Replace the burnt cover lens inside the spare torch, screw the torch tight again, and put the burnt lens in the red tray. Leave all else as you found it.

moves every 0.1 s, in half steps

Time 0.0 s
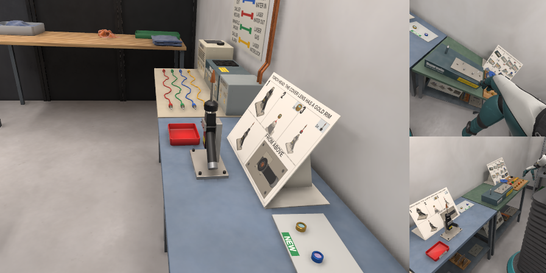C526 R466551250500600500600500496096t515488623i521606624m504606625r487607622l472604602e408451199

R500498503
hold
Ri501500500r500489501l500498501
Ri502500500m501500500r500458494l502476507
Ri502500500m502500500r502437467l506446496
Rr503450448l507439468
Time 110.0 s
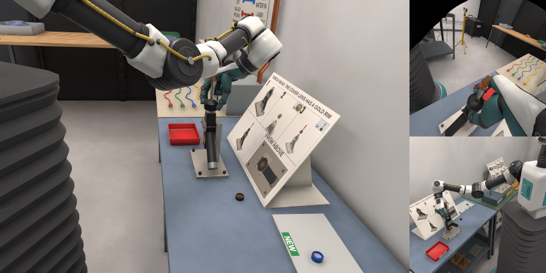C526 R510576465473593474432500573043t515518624i524576626m506575625r490540566l479539559e485536407

hold
R497496500500502500500t500505500i499494499m500496500
R496496499500504500500
R497496497500504500500t500505500i500494500m500496500
R499496496500506500500t500499500i500501500m500496500
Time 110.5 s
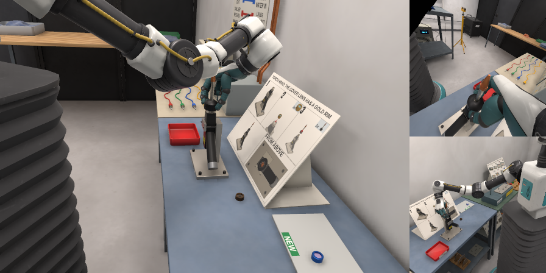C526 R510576465472593475433500574037t514520625i524572625m506572625r490540566l479539559e485536407

R499496496500516500500t501505499i500498499m500498499
R499496496500532500500t502516497i499493498m500494498r500501498l500500498
R500498492499556499500t503525493i498488497m500490496r500500497
R500498492500578497500t503525493i498487497m500489496l501500497
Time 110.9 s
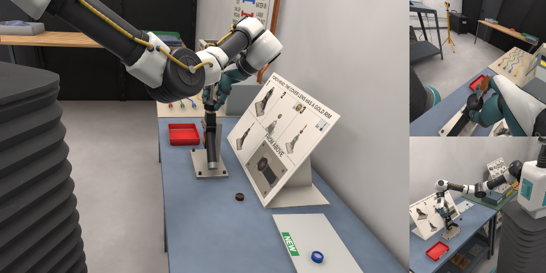C526 R511576465467593481452501588034t514523624i524572625m506571625r490540564l479540558e487541396

R499496490501590499500t503521495i498488498m500490497r500500497
R496496490501594501500t503523494i499487498m499489497r500500497l501500498
R494498491501592501500i499486497r500500497l500500498
R493498493500588500500m500488496r500500497l500500498
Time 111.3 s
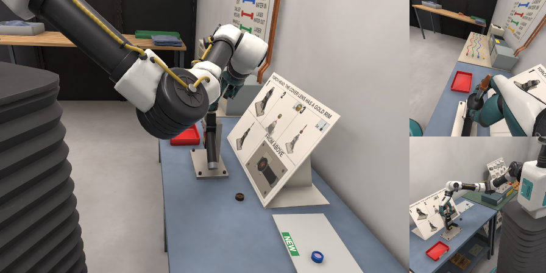C526 R510576464463593506516501599034t514524624i524573625m506572625r490540561l479540555e488544368

R493498496500586500500l500500498
R492498494500586500500r500501497l500501498
R490498496501586499500
R490498496500588500500
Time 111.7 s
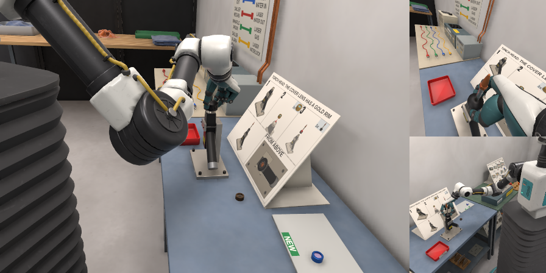C526 R510576464473593527571500571033t513524624i525572625m507572625r491541558l479540552e477553360

R489498497500592500500t505522494i497486497r499501499l500501499
R489498500499592499500
R489496500499596499500
R490496501497600500500r500501499l500501499
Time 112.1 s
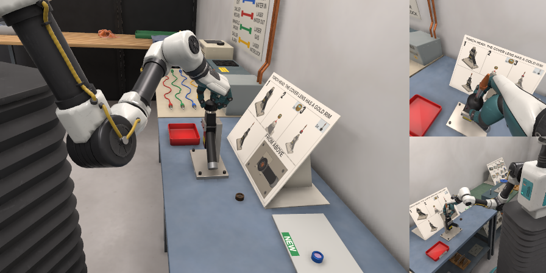C526 R509576464495592538599500512034t515523624i524572626m506572625r490541557l478541552e452567379

R489498503499606501500
R489496506499612501500
R489496506497608500500
R490496507497598500500
